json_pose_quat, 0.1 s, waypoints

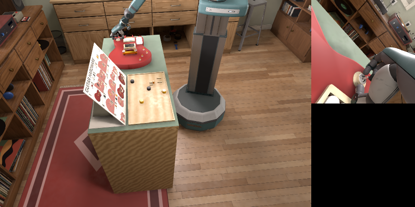R 174 -707 903, -12 -4 -99, 31 -95 0, 14, tips 16 26 107, 17 68 107, 7 43 74. Base. Camera 1562 -25 1728, -67 -19 -72, -25 97 -2
{"arm": {"position": [0.174, -0.707, 0.903], "rotation": [0.010, 0.986, 0.157, -0.063], "gripper": 0.014, "thumb": [0.016, 0.026, 0.107], "index": [0.017, 0.068, 0.107], "middle": [0.007, 0.043, 0.074]}, "base": [0.000, 0.000, 0.000]}

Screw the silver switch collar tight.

{"arm": {"position": [0.175, -0.707, 0.902], "rotation": [0.010, 0.986, 0.157, -0.062], "gripper": 0.013, "thumb": [0.017, 0.028, 0.107], "index": [0.017, 0.066, 0.107]}}
